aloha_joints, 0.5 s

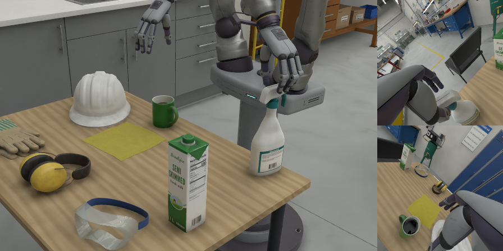R joints -36 26 105 -50 32 50, 526 0 277, 0 0 -100, 94 33 0, 106, tips 16 -12 136, 28 115 137, 6 116 138, -18 116 134. L joints 4 15 104 -63 69 108, 465 482 275, 0 0 -100, -10 -100 0, 48, tips 17 -20 136, 26 -85 138, 6 -85 137, -15 -84 134. Camera 1331 1250 699, -54 -72 -44, -80 60 2
[0.062, 0.253, 1.809, -1.096, 1.209, 1.892, 0.45, 0.017, -0.020, 0.136, 0.026, -0.085, 0.138, 0.006, -0.085, 0.137, -0.015, -0.084, 0.134, -0.625, 0.459, 1.835, -0.866, 0.556, 0.864, 1.00, 0.016, -0.012, 0.136, 0.028, 0.115, 0.137, 0.006, 0.116, 0.138, -0.018, 0.116, 0.134]

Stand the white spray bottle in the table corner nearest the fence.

[0.084, 0.268, 1.860, -1.124, 1.167, 1.951, 0.36, 0.016, -0.023, 0.137, 0.025, -0.080, 0.138, 0.005, -0.080, 0.137, -0.015, -0.081, 0.134, -0.625, 0.459, 1.835, -0.866, 0.557, 0.864, 1.00, 0.016, -0.012, 0.136, 0.028, 0.115, 0.137, 0.005, 0.116, 0.138, -0.018, 0.116, 0.134]
